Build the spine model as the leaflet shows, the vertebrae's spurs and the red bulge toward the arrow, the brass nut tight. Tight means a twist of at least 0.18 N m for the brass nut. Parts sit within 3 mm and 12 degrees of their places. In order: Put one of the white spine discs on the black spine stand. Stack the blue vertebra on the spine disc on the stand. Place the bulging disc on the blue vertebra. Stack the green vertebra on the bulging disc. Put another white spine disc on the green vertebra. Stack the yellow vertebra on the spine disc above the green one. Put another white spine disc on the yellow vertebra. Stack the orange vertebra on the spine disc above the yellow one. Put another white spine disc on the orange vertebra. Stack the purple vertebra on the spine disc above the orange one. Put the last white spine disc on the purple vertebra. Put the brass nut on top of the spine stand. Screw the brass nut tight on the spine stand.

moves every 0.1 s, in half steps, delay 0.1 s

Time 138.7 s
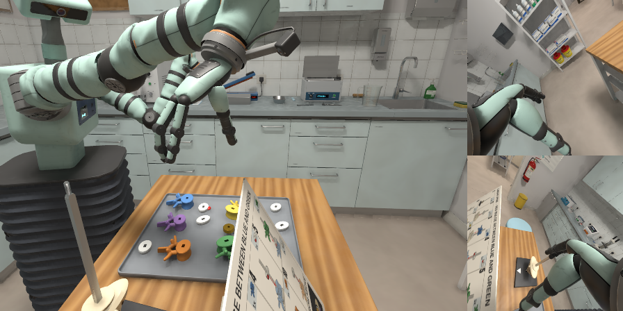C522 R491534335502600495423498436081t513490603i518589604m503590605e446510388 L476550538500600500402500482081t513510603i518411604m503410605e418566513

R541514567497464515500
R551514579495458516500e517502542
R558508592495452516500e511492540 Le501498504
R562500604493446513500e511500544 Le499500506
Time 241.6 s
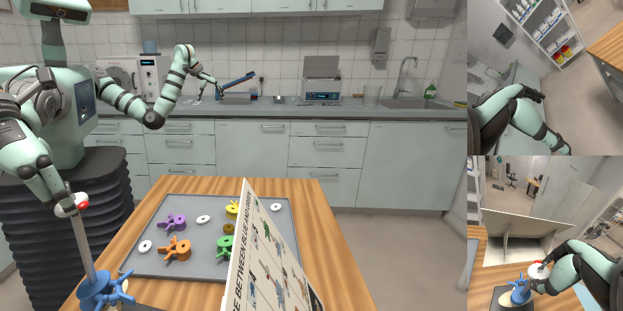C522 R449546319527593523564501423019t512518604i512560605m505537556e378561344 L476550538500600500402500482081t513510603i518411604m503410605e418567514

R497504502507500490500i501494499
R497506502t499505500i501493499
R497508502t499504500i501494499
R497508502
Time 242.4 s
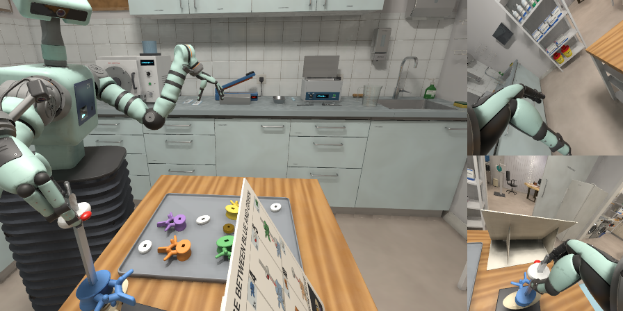C522 R449550319531591526564501423018t512518604i513560605m505537557e379567347 L476550538500600500402500482081t513510603i518411604m503410605e418567514

R497510502m500500498
R497508502t500504500i501493499
R497508502t500506499i501493499
R497508502t500507499i501492499
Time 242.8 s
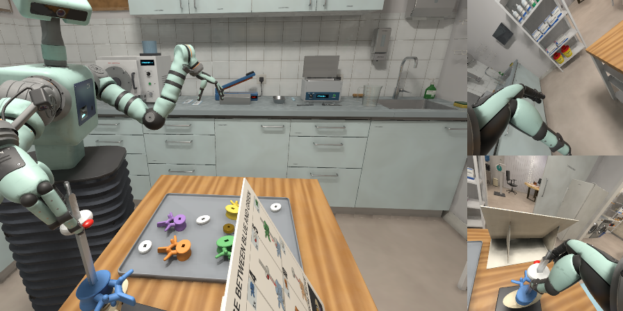C522 R449553319531591526564501423018t512517605i513559605m505537555e379569348 L476550538500600500402500482081t513510603i518411604m503410605e418567514

R497508502t500505499i501494499
R497508502t500504499m500500501
R497508502
R498508504t500505499i500493498
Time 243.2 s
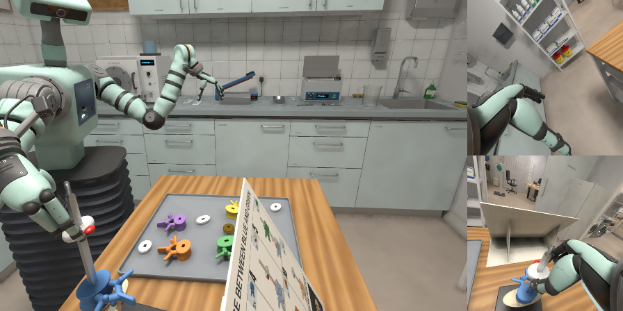C522 R449555319531591526564501423018t512518604i513560606m505537555e379571350 L476550538500600500402500482081t513510603i518411604m503410605e418567514

R498508504t500506499i500492498e509512508
R497508502t501507499i501491498m500500499
R497508502t501508499i502490498
R497506502t500506499i501492499m500501498
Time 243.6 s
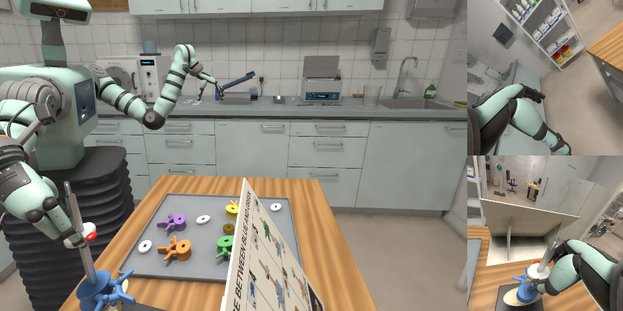C522 R449558319531591526564501423018t512518604i513560605m505537555e380573351 L476550538500600500402500482081t513510603i518411604m503410605e418567514

R497506502t500503499i500494499m500501500
R498508501m500500501
R498510501t500503500i501494499m500499502
R497508502m500499502
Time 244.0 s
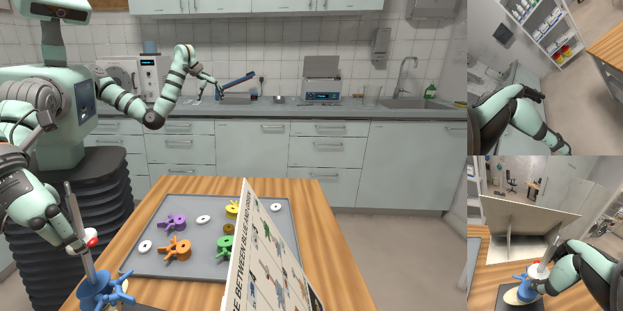C522 R450561319531591526564501423019t512517604i512559605m505537555e380575352 L476550538500600500402500482081t513510603i518411604m503410605e418567514

R497506502
R497508502
R497508502
R497508502
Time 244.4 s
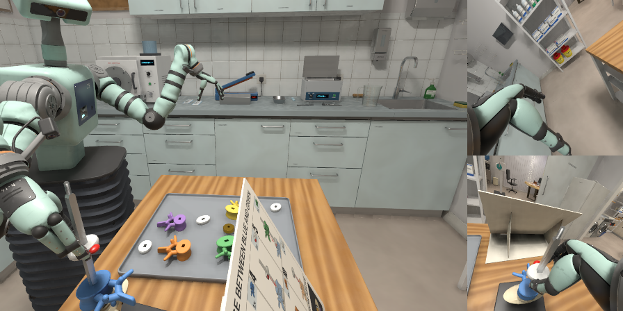C522 R449563319531591526564501423019t512517605i513559605m505537556e380577354 L476550538500600500402500482081t513510603i518411604m503410605e418567514

R497508502t501505499
R497508502
R497508502
R497506502e509510508
